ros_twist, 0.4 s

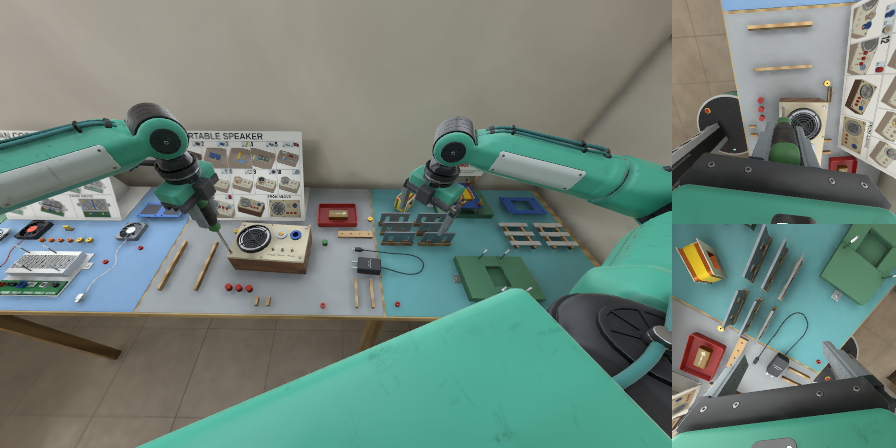R 424 -373 185, 0 0 -100, -94 -34 0, 110. L 567 131 225, 2 4 -100, 82 -57 0, 29. Base. Head -20 49. Camera 128 -28 610, 62 -23 -75, -34 -94 0

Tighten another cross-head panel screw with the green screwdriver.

right_twist: {linear: {x: -0.001, y: 0.000, z: 0.001}, angular: {x: 0.00, y: 0.00, z: 0.00}}
right_gripper: {position: 0.110}
left_twist: {linear: {x: 0.004, y: -0.009, z: -0.001}, angular: {x: 0.02, y: 0.00, z: -2.04}}
left_gripper: {position: 0.000}
cmd_vel: {linear: {x: 0.000, y: 0.000}, angular: {z: 0.000}}
head: {pan: 0.00, tilt: 0.00}
